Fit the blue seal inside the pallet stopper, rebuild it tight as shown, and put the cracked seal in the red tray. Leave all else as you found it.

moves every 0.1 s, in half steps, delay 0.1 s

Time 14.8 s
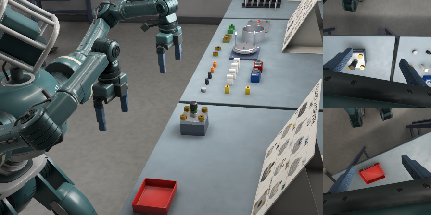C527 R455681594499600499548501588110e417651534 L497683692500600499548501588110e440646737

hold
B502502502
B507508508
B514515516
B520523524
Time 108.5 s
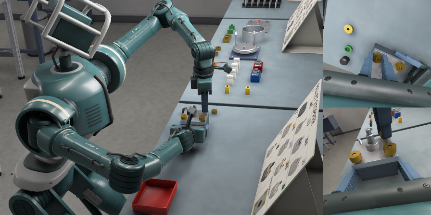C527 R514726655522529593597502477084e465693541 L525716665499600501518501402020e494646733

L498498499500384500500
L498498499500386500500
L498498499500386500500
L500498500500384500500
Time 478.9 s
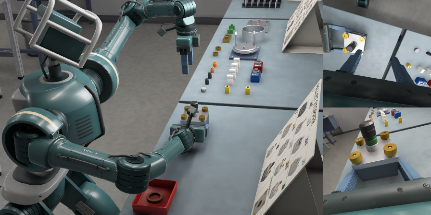C527 R514725655521529593597501477084e469692539 L511684685500600499524501597070e465647740

R500500500500500500520
hold
R500500500
hold
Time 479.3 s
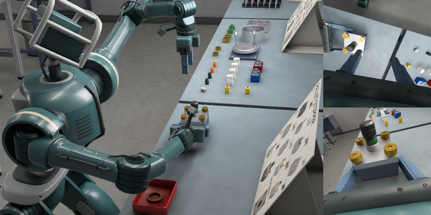C527 R514725655521529593597502477102e469692539 L511684685500600499524501597070e465647740

hold
hold
R498498495
R496496485
R495494475
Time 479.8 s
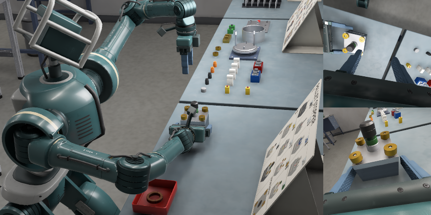C527 R514725655521529593597502477104e468692537 L511684685500600499524501597070e465647740

R492492467
R489486459
R489480452
R489476447
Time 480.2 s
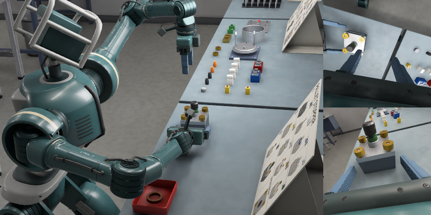C527 R512723646522529593597501477104e464690529 L511684685500600499524501597070e465647740

R487470442
R484464438
R483460440
R483462440e459474452
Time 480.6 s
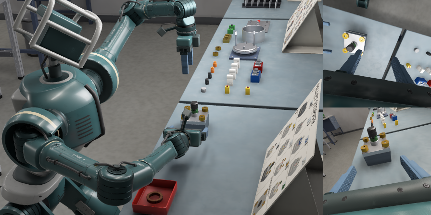C527 R509715633522529593597501477104e456686518 L511684685500600499524501597070e465647740

R484464438
R488468444
R490474457
R493482474
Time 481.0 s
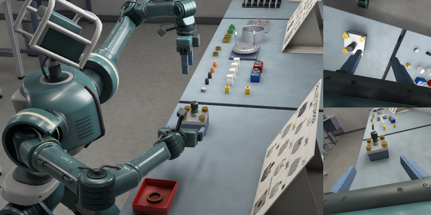C527 R505708621522529593597501477104e447682509 L511684685500600499524501597070e465647740

hold
hold
hold
hold
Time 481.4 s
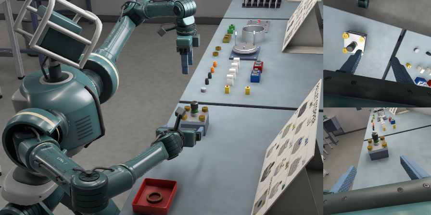C527 R505706618521529593597501477104e446682509 L511684685500600499524501597070e465647740

hold
hold
hold
hold
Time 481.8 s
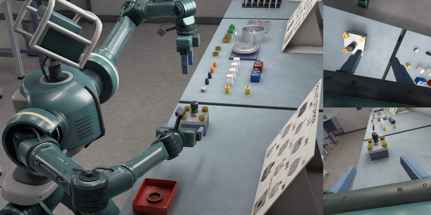C527 R505706619521529593597501477104e446682509 L511684685500600499524501597070e465647740

hold
hold
